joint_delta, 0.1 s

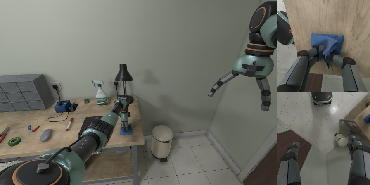R joints 114 -23 2 10 -114 -65, 604 12 1279, 0 0 -100, 0 100 0, 126, tips 0 -75 146, 12 74 147, -12 74 147. L joints 49 31 34 22 -94 -164, 561 531 832, -8 -8 -99, 75 65 -11, 0, tips 0 11 144, 12 -2 146, -12 -2 145. Torso joints 714. Camera 126 59 1501, 68 54 -50, 62 -78 0

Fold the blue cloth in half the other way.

R501500497500501500500 L515496466489523481500t500495498i500504498m500503499
